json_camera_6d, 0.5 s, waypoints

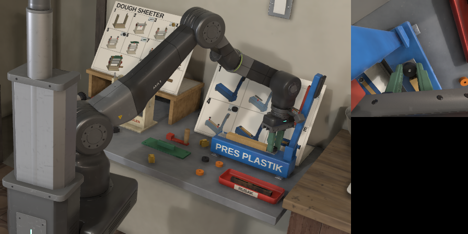R 331 101 1785, -10 91 41, -81 17 -57, 24. Base. Camera 866, 10 -91 -40
{"arm": {"position": [0.331, 0.101, 1.785], "rotation": [0.584, 0.386, -0.714, -0.805, 0.165, -0.569], "gripper": 0.024}, "base": [0.000, 0.000, 0.000]}

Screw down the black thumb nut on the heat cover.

{"arm": {"position": [0.332, 0.102, 1.785], "rotation": [0.514, 0.394, -0.762, -0.852, 0.136, -0.505], "gripper": 0.039}, "base": [0.000, 0.000, 0.000]}
